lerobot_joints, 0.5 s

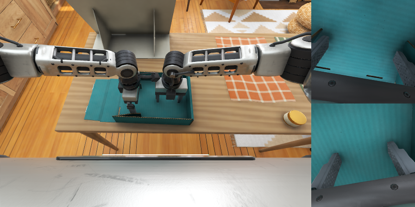R joints 68 23 -102 96 -113 73 -99, 380 -55 15, 0 0 -100, -3 -100 0, 79. L joints 68 29 -101 102 67 -74 -14, 372 83 25, 0 0 -100, -100 4 0, 110. Torso joints 450. Base. Head 0 63. Camera 102 0 523, 45 0 -89, 0 -100 0
{"right_j1.pos": 68.1, "right_j2.pos": 22.6, "right_j3.pos": -101.7, "right_j4.pos": 95.7, "right_j5.pos": -112.9, "right_j6.pos": 73.1, "right_j7.pos": -99.4, "right_grip.pos": 72, "left_j1.pos": 68.5, "left_j2.pos": 28.8, "left_j3.pos": -101.1, "left_j4.pos": 101.9, "left_j5.pos": 66.5, "left_j6.pos": -73.8, "left_j7.pos": -14.0, "left_grip.pos": 100, "t1.pos": 450.2, "forward.pos": 0.0, "left.pos": 0.0, "turn_left.pos": 0.0, "pan.pos": 0.0, "tilt.pos": 63.0}

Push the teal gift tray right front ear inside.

{"right_j1.pos": 67.4, "right_j2.pos": 22.1, "right_j3.pos": -102.1, "right_j4.pos": 94.4, "right_j5.pos": -113.4, "right_j6.pos": 72.4, "right_j7.pos": -99.6, "right_grip.pos": 72, "left_j1.pos": 68.2, "left_j2.pos": 29.4, "left_j3.pos": -101.3, "left_j4.pos": 103.4, "left_j5.pos": 66.0, "left_j6.pos": -74.0, "left_j7.pos": -13.0, "left_grip.pos": 100, "t1.pos": 449.6, "forward.pos": 0.0, "left.pos": 0.0, "turn_left.pos": 0.0, "pan.pos": 0.1, "tilt.pos": 63.0}
